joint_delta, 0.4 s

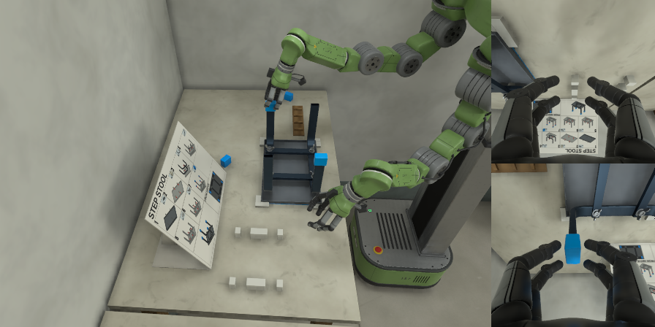R joints -21 51 40 27 130 125 64, 708 13 1081, 31 1 -95, -2 100 0, 34, tips 18 -25 146, 18 25 146, -18 25 146, -18 -25 146. L joints 39 -6 58 69 59 -113 -86, 551 461 959, 57 0 -82, 1 100 0, 42, tips 18 29 146, 18 -29 147, -18 -29 146, -18 28 146. Torso joints 694. Base. Camera 680 1132 1874, 9 -70 -71, -100 -9 -4

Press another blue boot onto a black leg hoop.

R538439622495437601425509t500495501i500505501m500505501r500495501 L499499500501499500501499t500500500i500500500m500499500r500500500 B500500500
